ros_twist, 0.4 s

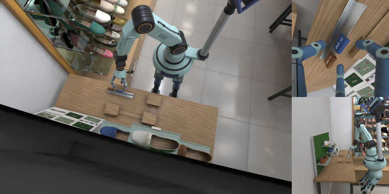R 269 -343 90, 48 0 -88, 88 -1 48, 67, tips 0 -41 147, 36 21 147, -36 21 147. Base. Camera 737 -12 1291, -33 -9 -94, -24 97 -1

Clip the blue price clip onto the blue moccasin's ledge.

twist: {linear: {x: 0.022, y: 0.001, z: -0.079}, angular: {x: 0.00, y: 0.02, z: 0.00}}
gripper: {position: 0.067}
thumb: {thumb_x: 0.000, thumb_y: 0.000, thumb_z: 0.000}
index: {index_x: 0.000, index_y: 0.000, index_z: 0.000}
middle: {middle_x: 0.000, middle_y: 0.000, middle_z: 0.000}
cmd_vel: {linear: {x: 0.000, y: 0.000}, angular: {z: 0.000}}
